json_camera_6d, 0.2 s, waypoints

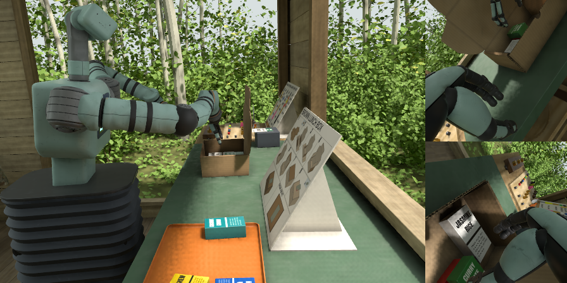R 28 -8 1395, 32 92 23, 0 -24 97, 68, tips 13 -1 105, 17 80 105, 4 80 105. L -166 -52 1621, 22 96 17, -92 14 37, 32, tips 13 -17 105, 17 -62 106, 4 -62 105. Base. Camera 434, -6 -97 -24
{"right": {"position": [0.028, -0.008, 1.395], "rotation": [-0.947, 0.312, 0.073, -0.004, -0.242, 0.970], "gripper": 0.068, "thumb": [0.013, -0.001, 0.105], "index": [0.017, 0.080, 0.105], "middle": [0.004, 0.080, 0.105]}, "left": {"position": [-0.166, -0.052, 1.621], "rotation": [-0.335, 0.239, -0.911, -0.916, 0.142, 0.374], "gripper": 0.032, "thumb": [0.013, -0.017, 0.105], "index": [0.017, -0.062, 0.106], "middle": [0.004, -0.062, 0.105]}, "base": [0.000, 0.000, 0.000]}

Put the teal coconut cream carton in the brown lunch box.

{"right": {"position": [0.027, 0.004, 1.346], "rotation": [-0.950, 0.305, 0.070, -0.005, -0.236, 0.972], "gripper": 0.069, "thumb": [0.013, -0.001, 0.105], "index": [0.017, 0.080, 0.105], "middle": [0.004, 0.080, 0.105]}, "left": {"position": [-0.167, -0.052, 1.620], "rotation": [-0.334, 0.240, -0.911, -0.917, 0.142, 0.374], "gripper": 0.032, "thumb": [0.012, -0.018, 0.104], "index": [0.017, -0.062, 0.106], "middle": [0.004, -0.062, 0.106]}, "base": [0.000, 0.000, 0.000]}
